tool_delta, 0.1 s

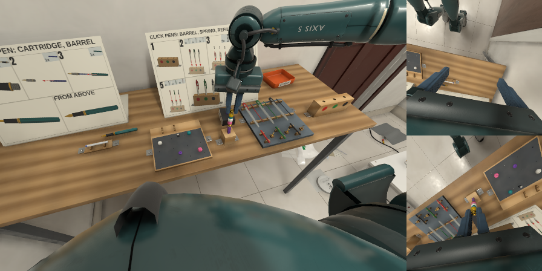R 85 325 369, 0 100 0, -100 0 5, 12. L -428 190 93, 0 100 0, -96 0 -28, 110. Base. Head -16 51. Camera 478, 0 77 63, 100 0 0

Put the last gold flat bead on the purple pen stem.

R500499504500500500488 B500500500
